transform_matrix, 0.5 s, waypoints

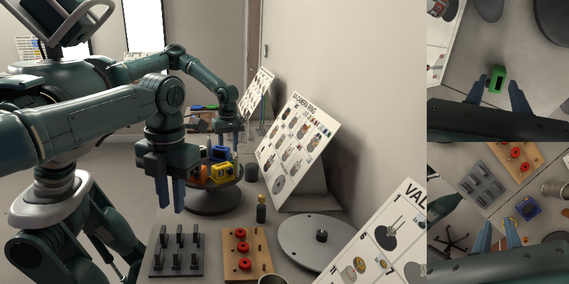R 346 -314 198, 0 0 -100, 87 -50 0, 24. L 487 224 74, 0 0 -100, -96 -27 -1, 42. Base. Camera 424 -774 505, 1 93 -37, 100 -2 -2
right matrix: 0.498 0.867 -0.001 0.346 0.867 -0.498 0.001 -0.314 0.000 -0.002 -1.000 0.198; gripper: 0.024
left matrix: 0.268 -0.963 0.005 0.487 -0.963 -0.268 0.003 0.224 -0.001 -0.005 -1.000 0.074; gripper: 0.042
base: 0.000 0.000 0.000

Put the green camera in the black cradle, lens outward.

right matrix: 0.498 0.867 -0.001 0.347 0.867 -0.498 0.001 -0.314 0.000 -0.002 -1.000 0.198
left matrix: 0.277 -0.961 0.004 0.485 -0.961 -0.277 0.003 0.224 -0.002 -0.004 -1.000 0.035
